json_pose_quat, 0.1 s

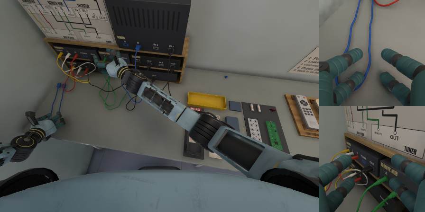R 593 247 1016, 70 72 -4, 72 -70 0, 49, tips 19 -33 131, 19 33 131, -19 33 131, -19 -33 131. L 385 513 828, 79 19 -59, 23 -97 0, 23, tips 19 19 131, 19 -19 131, -19 -19 131, -19 19 131. Base. Head 0 60. Camera 119 3 1414, 49 0 -87, 0 -100 0
{"right": {"position": [0.593, 0.247, 1.016], "rotation": [0.271, -0.663, -0.280, -0.639], "gripper": 0.049, "thumb": [0.019, -0.033, 0.131], "index": [0.019, 0.033, 0.131], "middle": [-0.019, 0.033, 0.131], "ring": [-0.019, -0.033, 0.131]}, "left": {"position": [0.385, 0.513, 0.828], "rotation": [0.053, -0.885, -0.105, -0.451], "gripper": 0.023, "thumb": [0.019, 0.019, 0.131], "index": [0.019, -0.019, 0.131], "middle": [-0.019, -0.019, 0.131], "ring": [-0.019, 0.019, 0.131]}, "base": [0.000, 0.000, 0.000], "head": [0.001, 1.052]}

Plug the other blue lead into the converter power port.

{"right": {"index": [0.019, 0.032, 0.131], "middle": [-0.019, 0.032, 0.131], "ring": [-0.019, -0.032, 0.131]}, "left": {"position": [0.375, 0.491, 0.827], "rotation": [0.052, -0.885, -0.105, -0.452], "ring": [-0.019, 0.020, 0.131]}}
